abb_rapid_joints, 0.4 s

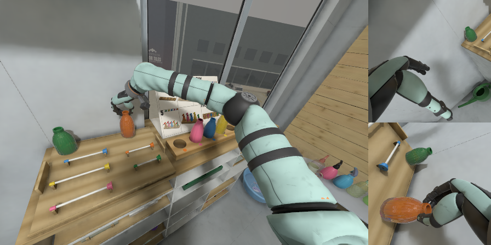R joints 114 53 -81 73 116 -61 -10, 700 -94 143, 34 -15 -93, 41 91 0, 20, tips 12 21 104, 18 53 105, 3 54 105. L joints 34 112 34 104 150 -123 74, 411 373 335, 0 0 -100, -100 0 0, 81, tips 13 10 103, 18 -89 104, 3 -90 105. Torso joints 131. Base. Head -31 19. Camera 227 -47 415, 68 -49 -55, -50 -85 15
T_ROB_R: MoveAbsJ [114.1,52.7,-81.0,73.4,115.9,-60.7,-9.8], vmax, fine, tool0;
T_ROB_R: g_MoveTo 19.7;
T_ROB_R: Set_thumb [12.2,21.2,104.4];
T_ROB_R: Set_index [18.4,53.1,105.2];
T_ROB_R: Set_middle [3.5,53.8,105.2];
T_ROB_L: MoveAbsJ [34.4,111.9,33.7,103.5,149.6,-122.5,74.4], vmax, fine, tool0;
T_ROB_L: g_MoveTo 80.6;
T_ROB_L: Set_thumb [12.7,10.4,103.3];
T_ROB_L: Set_index [17.8,-89.1,104.3];
T_ROB_L: Set_middle [3.4,-89.5,105.2];
Set_torso [131.3];
Set_base [0.0,0.0,0.0];
Set_head [-31.4,19.3];

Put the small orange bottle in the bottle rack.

T_ROB_R: MoveAbsJ [118.5,65.7,-84.3,89.8,110.4,-62.9,8.0], vmax, fine, tool0;
T_ROB_R: g_MoveTo 4.5;
T_ROB_R: Set_thumb [14.2,31.2,102.4];
T_ROB_R: Set_index [17.6,46.3,103.7];
T_ROB_R: Set_middle [3.6,52.0,104.2];
Set_base [0.0,-0.1,0.0];
